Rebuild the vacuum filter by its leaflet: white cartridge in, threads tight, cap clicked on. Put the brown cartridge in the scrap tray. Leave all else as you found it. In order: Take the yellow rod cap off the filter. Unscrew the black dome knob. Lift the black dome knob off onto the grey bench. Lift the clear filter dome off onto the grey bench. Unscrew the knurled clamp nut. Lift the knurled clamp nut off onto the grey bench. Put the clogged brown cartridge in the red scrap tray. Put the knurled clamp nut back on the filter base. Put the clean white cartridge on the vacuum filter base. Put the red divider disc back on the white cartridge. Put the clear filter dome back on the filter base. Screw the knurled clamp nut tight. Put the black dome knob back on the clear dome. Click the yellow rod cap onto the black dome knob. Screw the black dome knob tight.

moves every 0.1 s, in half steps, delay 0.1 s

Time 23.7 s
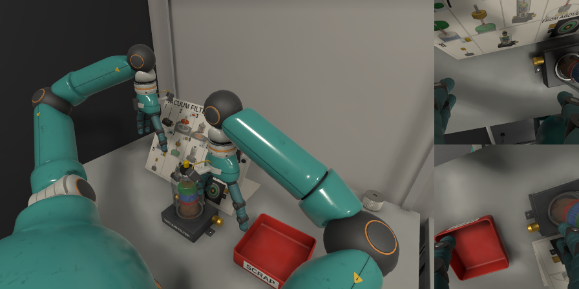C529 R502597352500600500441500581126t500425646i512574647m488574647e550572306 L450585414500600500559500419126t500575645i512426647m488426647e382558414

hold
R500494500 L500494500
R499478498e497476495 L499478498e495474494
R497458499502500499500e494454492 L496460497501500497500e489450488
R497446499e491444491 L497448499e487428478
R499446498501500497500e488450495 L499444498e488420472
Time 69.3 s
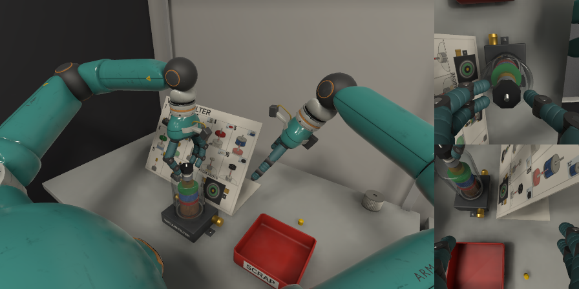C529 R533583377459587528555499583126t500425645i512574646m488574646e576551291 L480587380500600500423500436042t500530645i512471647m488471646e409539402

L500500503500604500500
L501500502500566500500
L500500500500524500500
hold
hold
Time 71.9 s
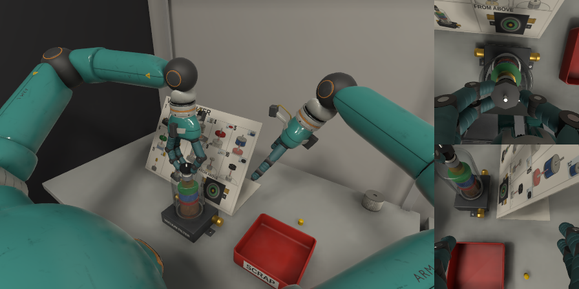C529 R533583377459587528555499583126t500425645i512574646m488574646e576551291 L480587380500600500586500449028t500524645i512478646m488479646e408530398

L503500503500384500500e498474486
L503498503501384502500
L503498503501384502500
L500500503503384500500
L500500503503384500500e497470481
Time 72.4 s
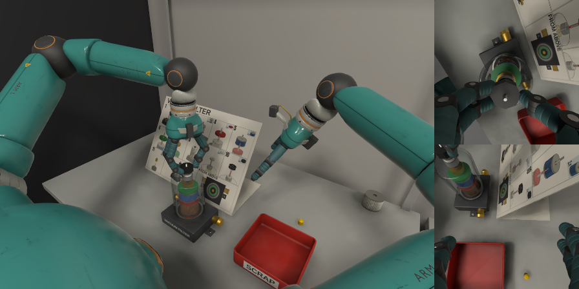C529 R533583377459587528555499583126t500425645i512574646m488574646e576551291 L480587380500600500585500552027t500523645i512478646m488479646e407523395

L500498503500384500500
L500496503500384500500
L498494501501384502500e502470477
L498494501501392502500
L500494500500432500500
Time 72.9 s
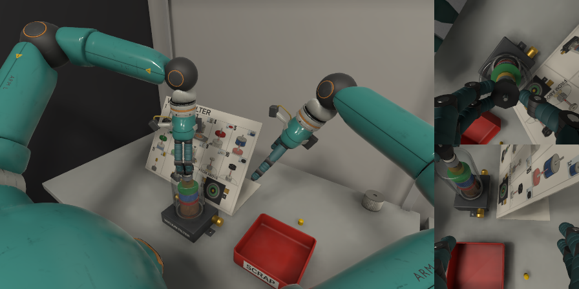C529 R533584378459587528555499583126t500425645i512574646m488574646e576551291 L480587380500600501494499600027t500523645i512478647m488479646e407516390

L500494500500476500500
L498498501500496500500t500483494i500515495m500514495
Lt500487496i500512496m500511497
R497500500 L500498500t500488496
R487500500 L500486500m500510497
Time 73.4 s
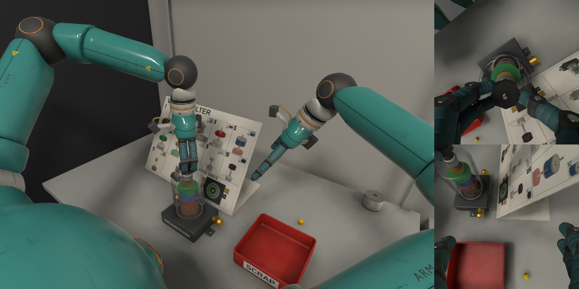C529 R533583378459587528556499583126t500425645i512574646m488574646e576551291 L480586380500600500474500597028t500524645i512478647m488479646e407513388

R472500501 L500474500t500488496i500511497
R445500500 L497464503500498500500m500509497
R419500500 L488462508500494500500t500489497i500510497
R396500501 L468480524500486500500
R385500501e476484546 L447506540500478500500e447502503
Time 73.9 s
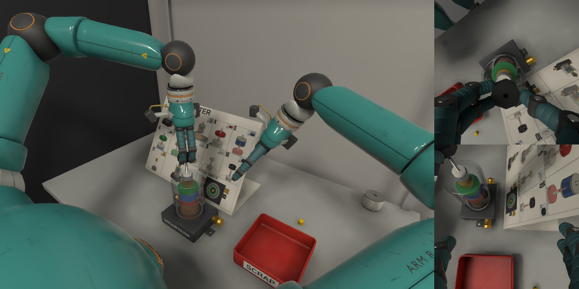C529 R519584378459587528556499583126t500425645i512574646m488574646e575550295 L478578381500600500471500596028t500524645i512478647m488479646e405512387

R379500500e468480556 L426530555501470502500
R382498500e465484558 L414542562501464502500
R392500500e463482555 L410552564500460500500
R408502500498500501500e463484549 L411558562500460500500
R435500500e472486535 L412562564501460502500
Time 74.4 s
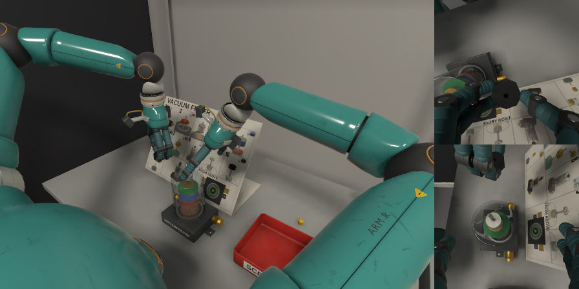C529 R491584378459587528556499583126t500425645i512574646m488574646e566546309 L459587395500600500446500584028t500524645i512478647m488479646e386516389

R460500500e483492520 L416564561501460502500t500488496
R483498499e492500509 L419568559500460500500t500489497m500508498e430556507
Re500502503 L420570560500462500500e434560506
L421576559501460502500
L427578554503460500500t500488496m500509497
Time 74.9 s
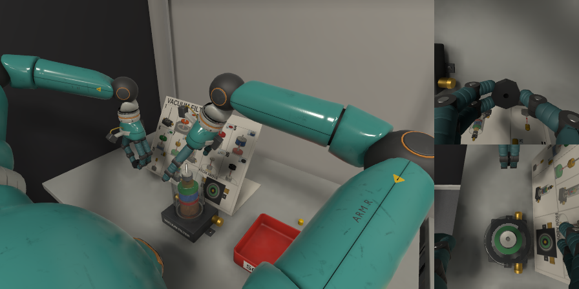C529 R481584378459587528556500583126t500425645i512574646m488574646e562544315 L435605412500600500419500558028t500524645i512478647m488479646e367529391

R500500500 L435586547500462500500t500486495i500512496m500510496
L446586538500466500500t500484495i500513496m500512496
L468574522501478502500t500484494i500514495e492532509
L491558508503488500500e505522512
L500542500t500487495i500512496m500510497
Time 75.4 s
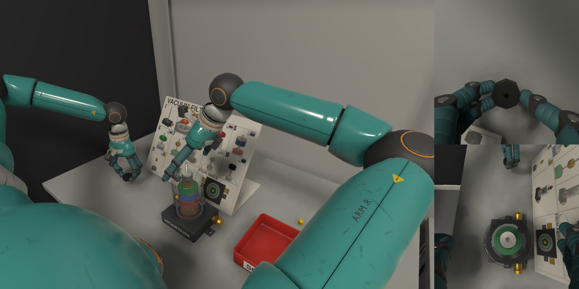C529 R481584378459587528556500583126t500425645i512574646m488574646e562544315 L419629423499600500404499529028t500524645i512479646m488480646e360539392

L502526499t500489497i500510497m500508498
L500514500500500500500i500509497
hold
Lt500487496i500510497m500509497
Lt500485496i500512497m500510497
Rt500505500i500495500m500495500 Lt500488496i500509497m500508497
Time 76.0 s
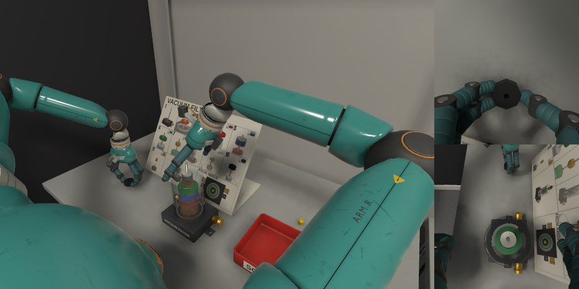C529 R481584378459587528556500583126t500425645i512574646m488574646e562544315 L420633424499600501404499527028t500525645i512479646m488480646e361541393

R501508502t500506500m500494500 Lt500496499i500503499m500503499
R501516502i500495500 L500502500t500501500i500499500m500499500
R501524502t500504500i500495500m500495500 Lt500502500i500498500m500498500
R500526500t500503500i500495500m500495500 L500498500t500503500i500497500m500496500
R500530500500498500500t500503500i500495500m500495500 L500488500t500504500i500496500m500495500
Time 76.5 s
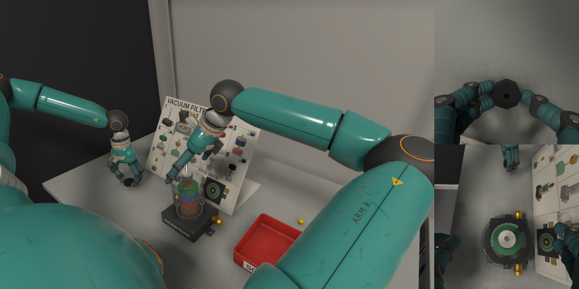C529 R481588378459587528556500583117t500432645i512567647m488566647e562546315 L420633424499600501404499527032t500527645i512477646m488478646e361541393

R500532500t500503500i500496500m500495500 L500474500500506500500t500512500i500487500m500486500
R500534500t500503500i500496500m500495500 L500466500500534500500t500513500i500485500m500484500
R500534500t500503500i500496500m500495500 L503464500499564498500
R500532500t500503500i500496500m500495500 L504468499499586498500i500493500m500492500
R500528500501500502500t500503500i500496500m500495500 L506470500500596500500e496494495
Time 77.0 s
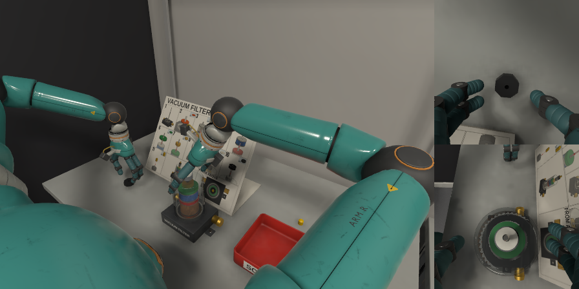C529 R481596378459587527555500583105t500437645i512560647m488559647e563550316 L420626424500600500418500557060t500540645i512462646m488462646e359540392

R500526500t500503500i500496500m500495500 L506472500500600500500e500492497
R500520500t500504500i500496500m500495500 L508472501500600500500e500492497
R499512498t500504500i500495500m500495500 L510474499500600500500e502494499
R500504500t500504500i500495500m500495500 L510474499500600500500e503496500
Rt500504500i500495500m500495500 L510474499500600500500e502494499
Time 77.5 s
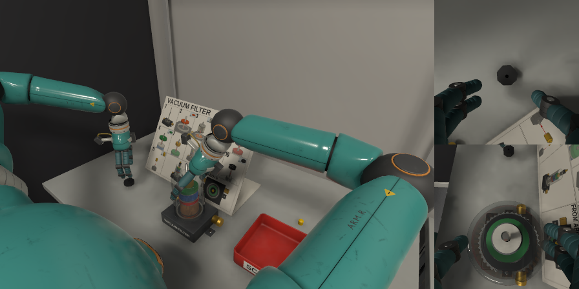C529 R481602378458586528555500583094t500442645i512554647m488552647e564554316 L422618423500600500497500600063t500541645i512461646m488460646e359539391

Rt500504500i500495500m500495500 L510474499500600500500
Rt500504500i500495500m500499500 L513474500499600498500
Rt500504500i500495500m500501500 L510474499499600498500
Rt500504500i500499500 L511476501500600500500
Rt500503500i500498500m500496500 L513474500500600500500e510492502
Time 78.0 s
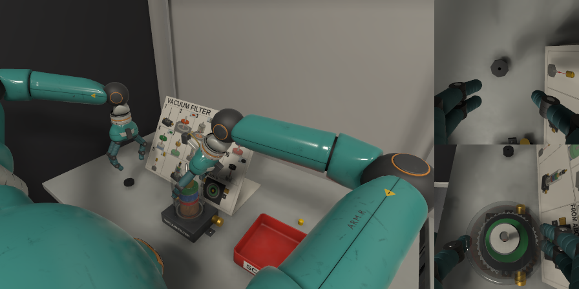C529 R481601378458586528555500583086t500447645i512549647m488550646e564554316 L425612423501600500573500568063t500541645i512461646m488460646e359538391

Rt500509500i500492500m500491500e499492498 L513474500500602500500e508490501
Rt500515500i500487500m500486500 L513474500502602499500e506494500
Rt500516500i500486500 L513476500499600498500e507494502
Rt500518499i500485499m500486499 L513476500500600500500
L514474498500600500500
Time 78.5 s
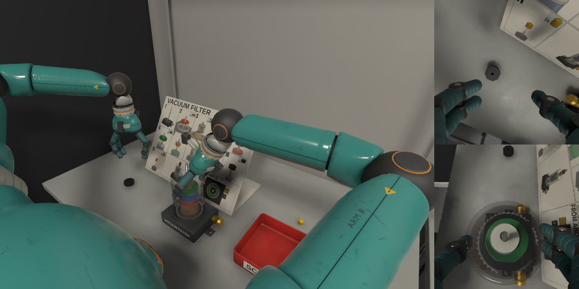C529 R481601378458586528555500583083t500448645i512548647m488548647e564553316 L429604423501600500596499472063t500541645i512461646m488460646e361536391

L513476497500600500500
L513476500499600498500
R500498500 L513476500499600498500e511496504
R500490500 L514476498500600500500e515488503
R500478500 L516474500500600500500
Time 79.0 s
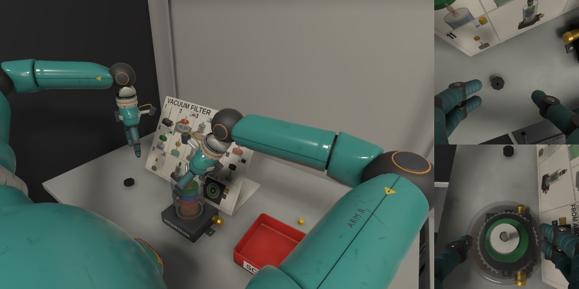C529 R481601378458586528555500583082t500449645i512548647m488548646e564553316 L432597423500600499533499406063t500541645i512461646m488460646e364536393

R500458500 L514474501500600500500
R500442500 L513478500500600500500
R500424500 L514476498500598500500
R500418500 L512478498500590500500e513494502
R500414500 L510482499499570498500e508494501
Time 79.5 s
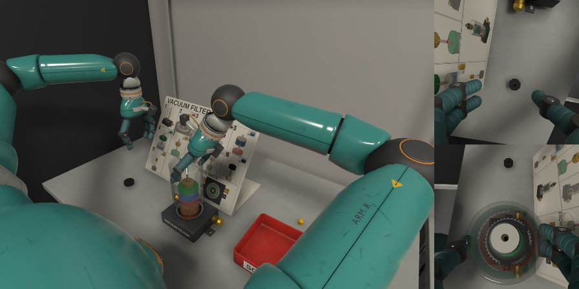C529 R481587378458586528555500583082t500449645i512548647m488548646e563547315 L436591423499600500445500417063t500541645i512461646m488460646e368535394

R500414500 L507488499500546500500e507498502
R500414500 L503494500500522500500e504498502
R500418500
R500422500
R500434500 L500502500
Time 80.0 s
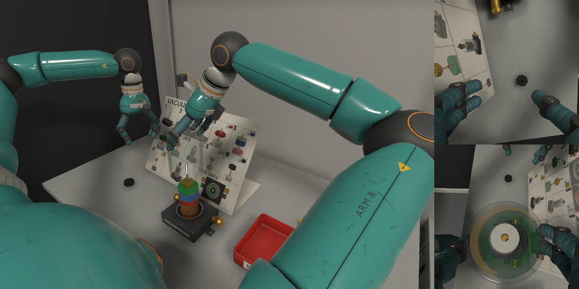C529 R481564378458586528555500584082t500448645i512548647m488548646e559536314 L437588423500600500423500437063t500541645i512461646m488460646e369534394

R500450500
R500468500
hold
R500496500
hold
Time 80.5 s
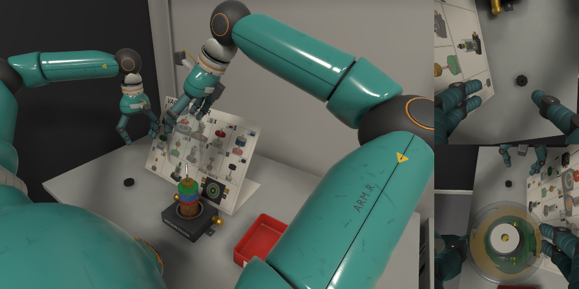C529 R481554378458586528555500584082t500449645i512548647m488548646e556532315 L437588423500600500423499436063t500541645i512461646m488460646e369534394

hold
R506490500500502500500 L509494489500504500500
R514480501500504500500 L523488475500508500500
R534468506500508500500e503484485 L546478453500516500500
R554464512500510500500e507484478 L565468432500522500500
R575464515500512500500 L579462417500526500500
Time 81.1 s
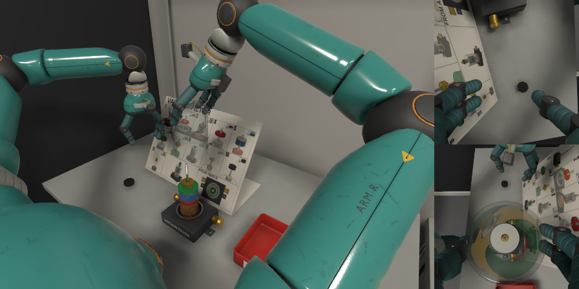C529 R484550379459586529558500582082t500448645i512548647m488548646e556530313 L443586417500600500419500441063t500541645i512461646m488460646e372533395

R592466516500516500500 L587460411500528500500e571466503
R601476520500516500500 L590464408500528500500e582462498
R605488521502516499500 L590468408499528498500e588468496
R605504521500516497500 L587476411499528498500e590472492
R603518520499516498500 L579490420499526498500e586480490
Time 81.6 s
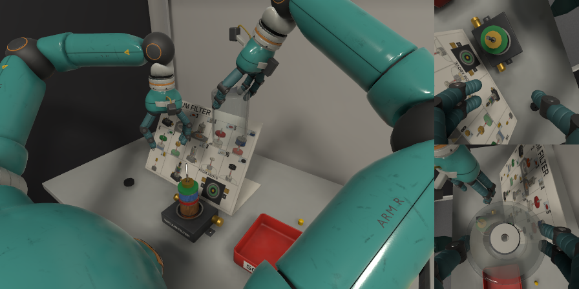C529 R512543384464586535569500572082t500448645i512548647m488548646e561530306 L469575391500600500406500467063t500541645i512461646m488460646e392524395

R598534519500518500500 L556512442499520498500e561494495
R591550517500518500500 L531534466499512498500e537508503
R577564516500516500500 L511550485499506498500e515516508
R568576516502516499500 L502556496
R556588510502516499500 L500546500500500500500
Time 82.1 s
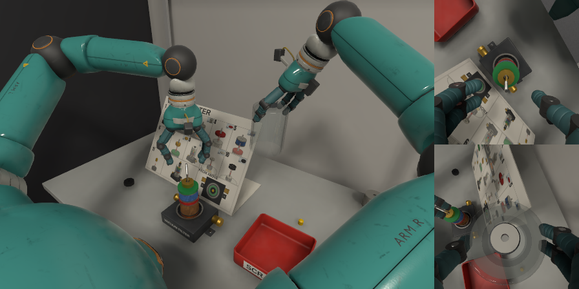C529 R536557389469587540580500561082t500448645i512548647m488548646e568536301 L479583380500600500402500479063t500541645i512461646m488460646e407523395

R545592507500516500500 L500532500
R536598506500516500500 L500516500
R528602505500516500500e517532480
R518604503500516500500
R513602502500516500500
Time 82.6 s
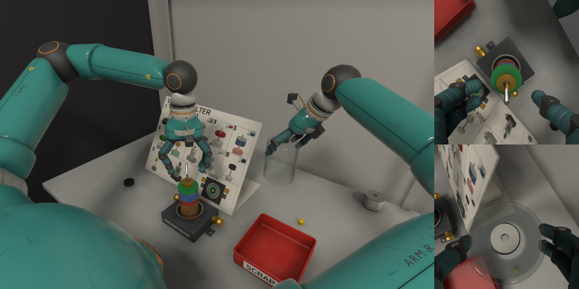C529 R547583391476587544588500548082t500448645i512548647m488548646e574548295 L480588380500600500402500479063t500541645i512461646m488460646e407526397

R508600501500516500500
R504588499501514502500 L500500500
R502572499500508500500
R499556498500504500500
R497538500e502508499
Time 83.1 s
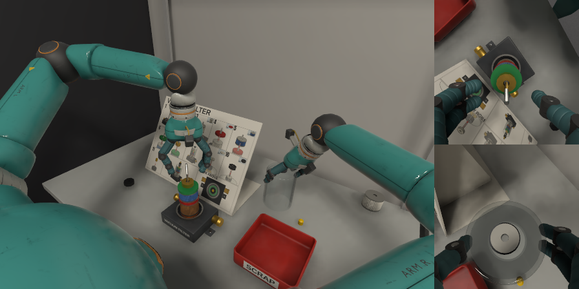C529 R549607392481587546593500537082t500448645i512548647m488548646e577557292 L480588380500600500402500479063t500541645i512461646m488460646e407526397

R500524500
R502510499
hold
hold
hold
R500502500t500509500i500493500m500493500 L500510500t500495500i500505500m500505500
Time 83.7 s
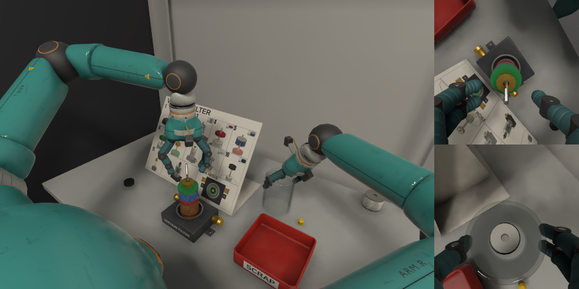C529 R549611392481586547593500537082t500448645i512548646m488547646e577559292 L479588380500600500402500479063t500541645i512461646m488460646e407526397

Rt500501500i500500501m500500501 L500518500
Rt500499500i500502500m500502500 L501526502t500495500
Rt500497500i500503500m500503500 L501528502t500495500i500505500m500505500
R500500500t500496500i500503500m500503500 L500530500t500495500i500504500m500505500
R500496500t500493500i500507500m500508500 L500528500t500495500i500504500
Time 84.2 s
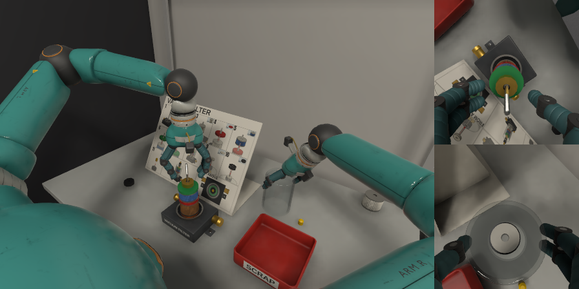C529 R549612391481586547593500537086t500446645i512550647m488550647e577559292 L480593380500600500402500479053t500536645i512465646m488465646e408528398

R500484500t500489500i500512500m500513500 L500526500t500495500i500504500m500504500
R500468500t500492500 L500522500t500495500i500504500m500504500e503502500
R501444502 Lt500495500i500504500m500504500
R500426500502492496500 L499502498t500495500i500504500m500504500
R498436494507458481500 Lt500495500i500504500m500504500
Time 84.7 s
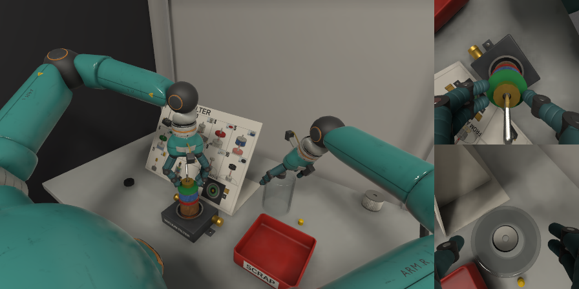C529 R549605392481587547593500537109t500436645i512562647m488562647e577556292 L480600380500600500402500479040t500528645i512471646m488471646e409530399

R494460487513424466500 Lt500495500i500504500m500504500
R492480478516408460500e502496490 Lt500495500i500504500m500504500
R490490472519406460500e504498486 Lt500501500i500504500m500504500
R488494471520406462500e506502482 Lt500501500i500504501m500504501
R487498469520404462500 Li500504501m500504501
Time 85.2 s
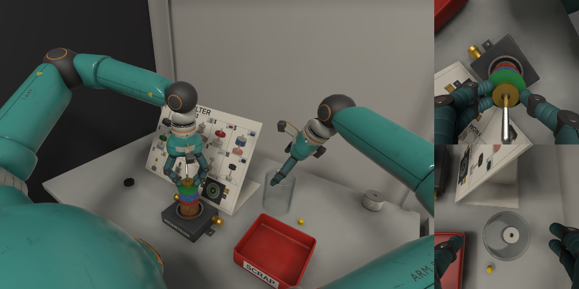C529 R548595388477587544556475579110t500435645i512562647m488563647e577553290 L479599380500600500402500479030t500523646i512476646m488476646e408530399

R488500468523404462500 Li500504500m500504500
R487502469524404464500 L501500502500496500500i500506500m500506500
R487504469524406464500 L500500500500488500500t500499500i500502500m500501500
R487504469526404465500e504506483 L500500500500474500500t500490497i500506498m500506498
R487504469527404467500e504504480 L499500498500438500500t500482493i500511495m500512495
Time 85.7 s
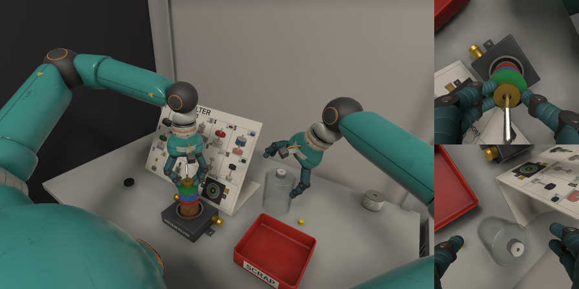C529 R544594378470587538456452576110t500435645i512562647m488563647e579557285 L480600380500600500403500475027t500525646i512481647m488480647e408530399

R488506471528404468500e504506483 L500500500500402500500t500478491i500516493m500517493
R487508469529404470500 L500500500500386500500m500518493
R488506471532406470500 L500498500498382501500e502478487
R487506469534406472500 L500498500500380503500
R487508469534406472500 L502498499501380502500e507470481
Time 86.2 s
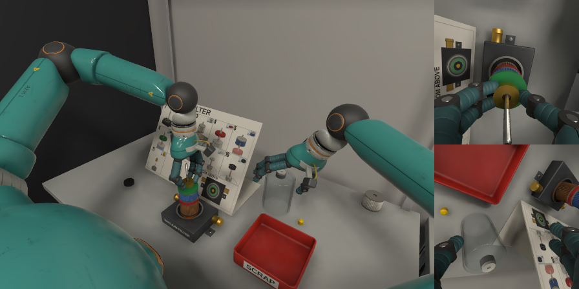C529 R540596370464587533407464495110t500435645i512562647m488563647e580559280 L480600380500600500455500411023t500522645i512483646m488481646e409526396

R487510469535406473500 L502498499501380502500
R490508472533412477500 L502498499500382500500e504472480
R492504478525432484500 L502498499500382500500
R496502485517456489500 L502500499501382502500e507470478
R498502494509478495500 L502500499501382502500
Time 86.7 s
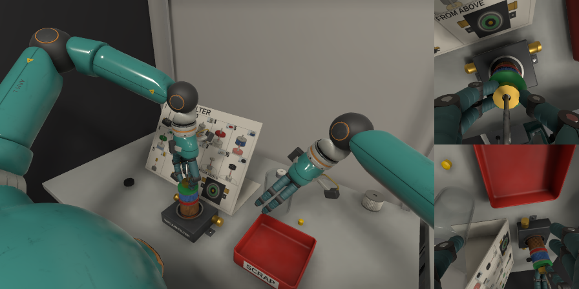C529 R537598362459587528437495422110t500435645i512562647m488563647e581563276 L480600380500600500561500420023t500522645i512483646m488480646e410518391

L503500500501380502500e511468473
R500502500500500500500 L503500500501380502500
L503500500501380502500
L501500502503384500500e513468468
L501500502503386500500
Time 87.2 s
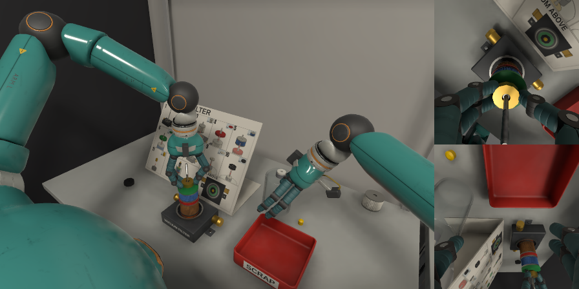C529 R536598361458587527445500416110t500435645i512562647m488563647e581563275 L480599380500600500600500509023t500521644i512482646m488480646e413510384

L501500502501386502500e507488486
L501500502500388500500e502500499
L501500502500386500500e498500501
L501500502501386502500e500500500
L500500503501388502500e498502501
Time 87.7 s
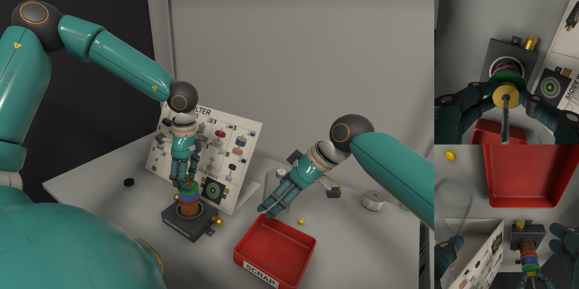C529 R536598361458587528445500417110t500435645i512562647m488563647e581563275 L480599380500600500530500595023t500521644i512482646m488480646e414506380

L500500503501386502500e498502501
L500500503501386502500e498500501
L500500503501386502500
L500500503501412502500
L500500503500458500500
